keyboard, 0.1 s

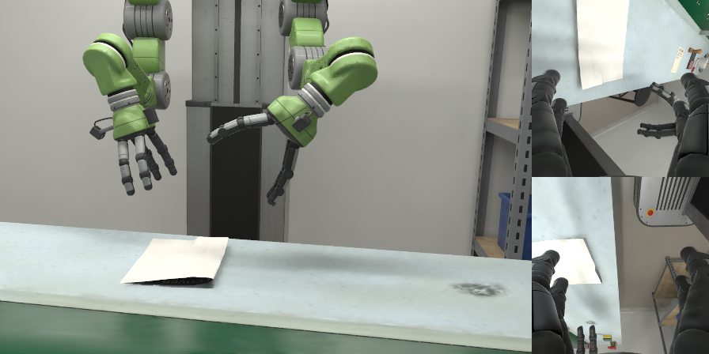R -223 222 1094, 34 94 -5, 16 0 99, 126, tips 18 -74 146, 18 74 146, -18 74 147, -18 -74 147. L -33 167 949, -71 71 -3, -70 -71 -4, 126, tips 18 74 147, 18 -74 147, -18 -74 147, -18 74 147. Camera 332, 0 19 98, 100 -2 0

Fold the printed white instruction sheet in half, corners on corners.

esc
